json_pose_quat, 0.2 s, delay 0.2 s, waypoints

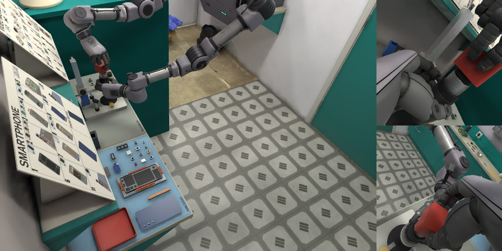R 645 -152 1100, 3 -1 -100, -35 94 -2, 45, tips 15 16 125, 23 76 125, 5 76 125, -11 40 65, -27 38 59. L 648 -146 1008, -12 -97 -23, -99 13 -3, 37, tips 15 -22 124, 23 -74 125, 5 -74 125, -12 -43 56, -28 -40 51. Base. Camera 977 945 1857, -43 -53 -73, -81 59 5
{"right": {"position": [0.645, -0.152, 1.100], "rotation": [0.013, -0.180, 0.984, -0.009], "gripper": 0.045, "thumb": [0.015, 0.016, 0.125], "index": [0.023, 0.076, 0.125], "middle": [0.005, 0.076, 0.125], "ring": [-0.011, 0.040, 0.065], "little": [-0.027, 0.038, 0.059]}, "left": {"position": [0.648, -0.146, 1.008], "rotation": [0.462, 0.509, -0.595, 0.416], "gripper": 0.037, "thumb": [0.015, -0.022, 0.124], "index": [0.023, -0.074, 0.125], "middle": [0.005, -0.074, 0.125], "ring": [-0.012, -0.043, 0.056], "little": [-0.028, -0.040, 0.051]}, "base": [0.000, 0.000, 0.000]}

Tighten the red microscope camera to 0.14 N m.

{"right": {"position": [0.644, -0.152, 1.099], "rotation": [0.016, 0.030, 0.999, -0.007], "gripper": 0.027, "thumb": [0.018, 0.049, 0.115], "index": [0.022, 0.058, 0.122], "middle": [0.005, 0.058, 0.120], "ring": [-0.011, 0.040, 0.060], "little": [-0.027, 0.038, 0.056]}, "left": {"position": [0.647, -0.146, 1.007], "rotation": [0.462, 0.512, -0.594, 0.415], "gripper": 0.023, "thumb": [0.019, -0.051, 0.115], "index": [0.024, -0.061, 0.122], "middle": [0.005, -0.057, 0.120], "little": [-0.027, -0.039, 0.051]}}
